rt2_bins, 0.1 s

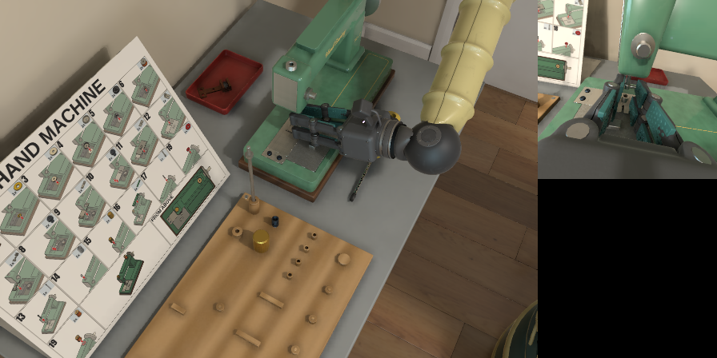R 864 -35 81, 94 -20 -26, -23 -96 -12, 19. Base. Camera 727 606 840, 17 -54 -82, -96 -30 -1

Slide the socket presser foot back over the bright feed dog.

0 130 128 128 128 128 128 221 128 128 128
